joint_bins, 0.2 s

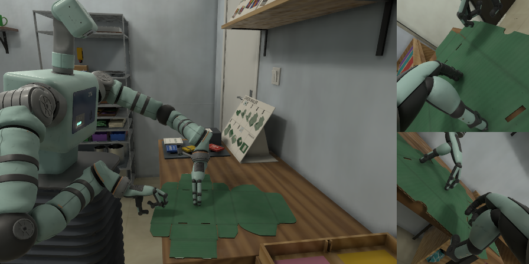R joints 19 51 -63 139 0 -98 111, 364 -161 818, 42 0 -91, 91 1 42, 29, tips 13 11 91, 13 67 91, 5 37 62. L joints 69 26 -66 78 101 -63 -16, 487 -50 816, 1 2 -100, -1 100 2, 81, tips 13 10 103, 18 -88 105, 3 -90 105. Torso joints 231. Camera 490 -896 1276, 0 96 -27, 100 1 2

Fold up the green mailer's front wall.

128 128 126 124 124 132 129 91 128 128 128 128 128 128 128 128 128 128 128 128 128 128 128 128 255 128 128 128 128 128 128 128 128 128 128
